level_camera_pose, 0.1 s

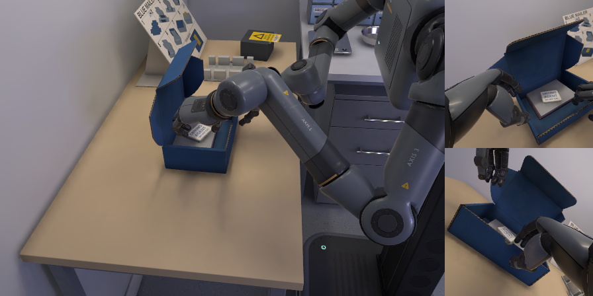R 19 624 907, -43 90 5, -90 -43 10, 31, tips 17 23 124, 26 71 125, 6 71 124, -15 71 120. L -64 542 759, 4 90 42, 96 8 -26, 47, tips 17 -15 123, 26 -78 125, 6 -79 125, -15 -79 121. Base. Camera 699, -2 63 78, 100 3 0
R505656477457590505410457510031t500500500i500500500m500500500r500500500 L484635440504590542596508474047t500500500i500500500m500500500r500500500 B500500500

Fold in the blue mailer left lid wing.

R505657477457590504410457510031m500501500 Li500501500
